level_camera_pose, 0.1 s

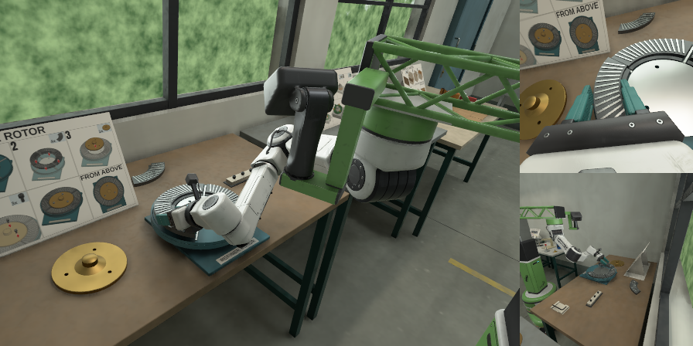R -169 612 802, -62 53 57, 68 0 74, 51. Base. Camera 700, 6 49 87, 99 -13 0
R458653450438553557568500574051 B500500500

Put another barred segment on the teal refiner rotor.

R458653450437553557568500574038
